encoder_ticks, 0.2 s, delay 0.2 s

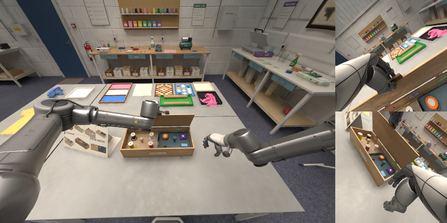R joints 80 76 -129 131 1 -34 97, 476 -251 250, -7 -3 -100, 87 48 -7, 51, tips 13 17 134, 25 85 135, 6 85 135, -11 43 71. L joints 71 43 -89 108 20 -73 101, 701 74 328, 23 0 -97, -97 -3 -23, 11, tips 16 -37 134, 26 -64 135, 6 -64 136, -11 -43 72. Torso joints 937. Base. Head 0 41. Camera 141 -1 843, 75 0 -66, 0 -100 0
2964,2910,577,3539,2057,1661,3152,51,13,17,134,25,85,135,6,85,135,-11,43,71,2857,2537,1031,3279,2279,1212,3203,11,16,-37,134,26,-64,135,6,-64,136,-11,-43,72,937,0,0,2048,2048,2517

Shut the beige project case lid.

2964,2910,577,3538,2057,1662,3152,51,13,18,134,25,85,135,6,85,135,-11,43,71,2840,2538,1025,3302,2234,1189,3224,10,16,-37,134,25,-64,135,6,-65,136,-11,-43,72,937,0,0,2048,2048,2517
